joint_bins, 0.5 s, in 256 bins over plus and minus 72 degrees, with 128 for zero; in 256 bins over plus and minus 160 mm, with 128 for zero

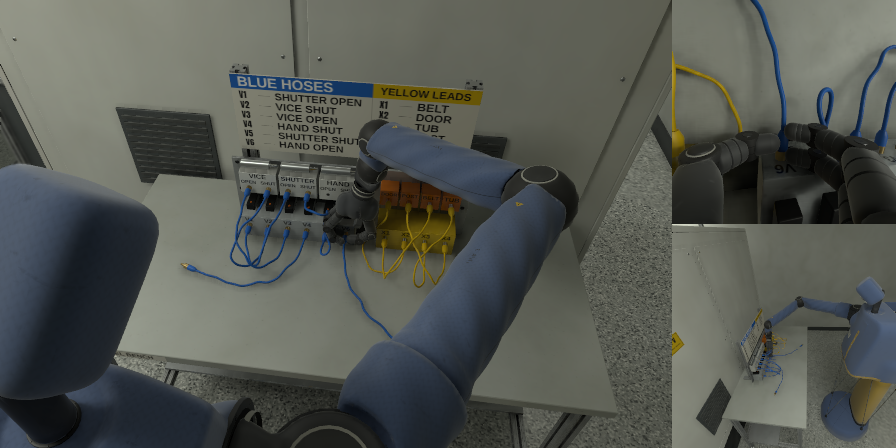R joints 91 33 -106 83 -65 13 48, 861 -157 45, -3 24 -97, -4 97 24, 5, tips 0 -16 159, 15 9 162, -15 12 160. Torso joints 766. Base. Camera -104 -270 1073, 70 10 -71, 14 -99 0

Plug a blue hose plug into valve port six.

128 131 129 134 128 125 131 0 128 128 128 128 128 128 128 128 128 128 129 128 128
